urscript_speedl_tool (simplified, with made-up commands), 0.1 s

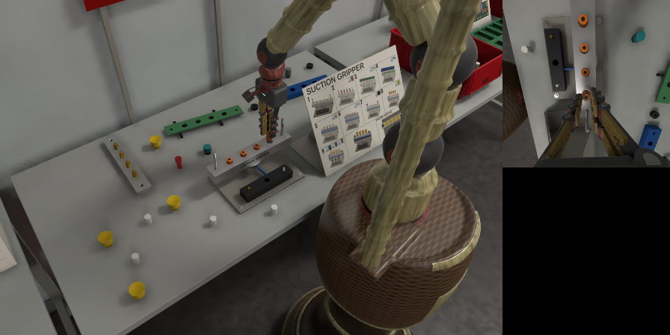R 51 875 993, 0 100 0, -59 0 80, 17. Base. Camera 1018, -1 72 69, 100 1 0

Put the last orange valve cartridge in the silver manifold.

speedl(in_tool([-0.010, -0.004, 0.013, 0.00, 0.00, 0.00]), a=5)
rq_move(234)
set_base([0.000, 0.000, 0.00])
